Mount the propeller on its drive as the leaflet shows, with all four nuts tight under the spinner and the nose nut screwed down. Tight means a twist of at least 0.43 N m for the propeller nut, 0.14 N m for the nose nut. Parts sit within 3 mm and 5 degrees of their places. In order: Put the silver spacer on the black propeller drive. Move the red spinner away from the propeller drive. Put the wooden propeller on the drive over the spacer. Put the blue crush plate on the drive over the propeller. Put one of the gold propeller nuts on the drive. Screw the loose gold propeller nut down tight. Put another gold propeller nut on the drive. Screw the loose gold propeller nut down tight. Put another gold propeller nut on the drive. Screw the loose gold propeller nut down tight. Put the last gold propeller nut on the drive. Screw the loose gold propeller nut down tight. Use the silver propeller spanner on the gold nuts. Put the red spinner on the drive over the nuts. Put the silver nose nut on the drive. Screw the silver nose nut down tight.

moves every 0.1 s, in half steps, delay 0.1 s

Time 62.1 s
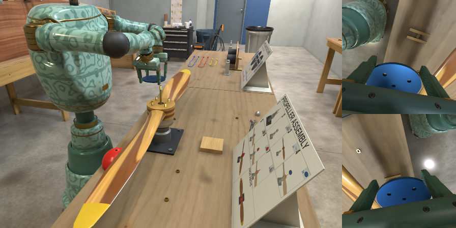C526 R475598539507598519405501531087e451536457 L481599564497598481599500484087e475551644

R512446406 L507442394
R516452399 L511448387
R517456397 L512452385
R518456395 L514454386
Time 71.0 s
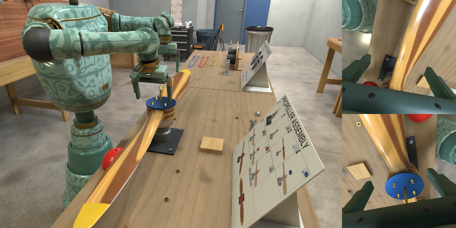C526 R485587455507597522404501527110e413531417 L493583535500599489599498487110e486538613

L498464637511500501500
L500464633509500500500
L499464628509500500500
L498468614509500500500
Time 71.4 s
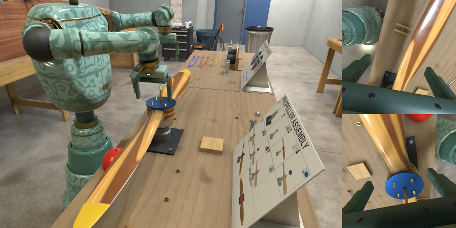C526 R485587455507597522404501527110e413531417 L493576563500600494599499487110e480532637

L497472599508500502500
L497480574506500501500
L499486547506500501500
L501492523
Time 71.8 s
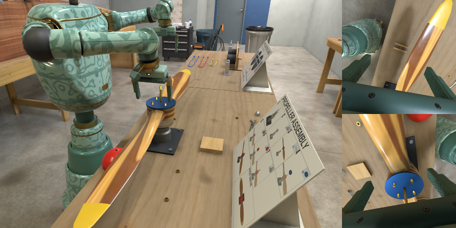C526 R485587455507597522404501527110e413531417 L493571583500600499599500487110e470529652

L501496507502500501500
hold
hold
hold
B503501500
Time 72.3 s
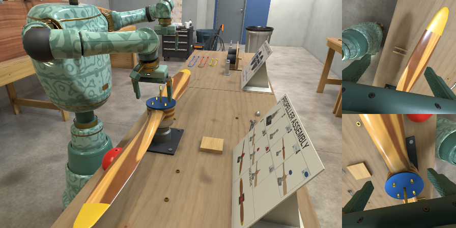C526 R485587455507597522404501527110e413531417 L493570586500600500599500487110e469528653

B509501500
B515502501
R504502500500500500500 B520502501
B523503501
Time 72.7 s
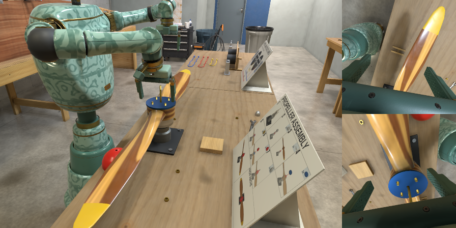C526 R489587455507597522404501526110e417531417 L497570586500600500599500487110e472528653

R500500500 B523503501
B521502501
B517502501
B511501501
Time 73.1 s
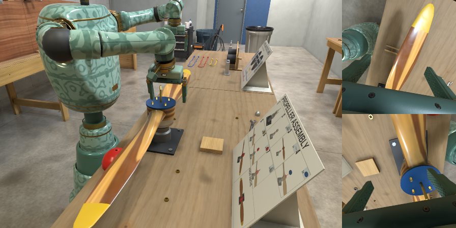C526 R499587454507597522404501526110e426531416 L506570585500600500599500488110e481528652

B505501501
hold
hold
hold
